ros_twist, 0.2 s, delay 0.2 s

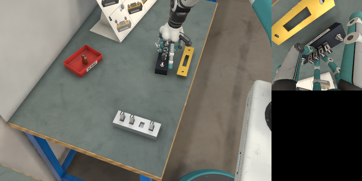R 493 -451 913, 16 3 -99, 98 11 16, 30, tips 0 -23 146, 112 -37 130, 12 19 148, -12 19 148, -111 -36 131. Base. Camera 305 443 1783, 21 -57 -80, -94 -35 0

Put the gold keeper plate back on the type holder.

twist: {linear: {x: 0.003, y: 0.000, z: 0.008}, angular: {x: 0.00, y: 0.00, z: 0.00}}
gripper: {position: 0.036}
thumb: {thumb_x: 0.000, thumb_y: 0.007, thumb_z: 0.001}
index: {index_x: 0.000, index_y: 0.000, index_z: 0.000}
middle: {middle_x: 0.000, middle_y: 0.000, middle_z: 0.000}
ring: {ring_x: 0.000, ring_y: 0.000, ring_z: 0.000}
little: {little_x: 0.000, little_y: 0.000, little_z: 0.000}
cmd_vel: {linear: {x: 0.000, y: 0.000}, angular: {z: 0.00}}
